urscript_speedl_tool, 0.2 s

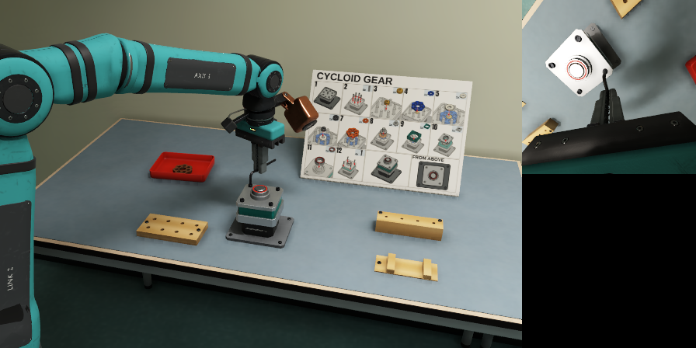R -6 614 1121, 0 100 1, -76 0 65, 4. Camera 749, 0 49 87, 100 1 0

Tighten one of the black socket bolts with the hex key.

speedl(in_tool([0.004, -0.011, 0.000, 0.01, 0.00, 0.45]), a=5)
rq_move(254)
